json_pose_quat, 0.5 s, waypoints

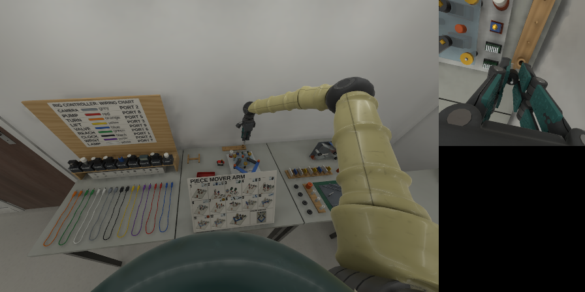R 898 -263 139, 1 0 -100, 100 4 1, 16. Base. Head -5 45. Camera 132 -8 836, 70 -6 -71, -9 -100 0
{"arm": {"position": [0.898, -0.263, 0.139], "rotation": [0.003, 0.693, 0.721, 0.002], "gripper": 0.016}, "base": [0.000, 0.000, 0.000], "head": [-0.089, 0.785]}

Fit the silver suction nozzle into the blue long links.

{"arm": {"position": [0.797, -0.257, 0.167], "rotation": [0.000, 0.693, 0.721, 0.000], "gripper": 0.000}}
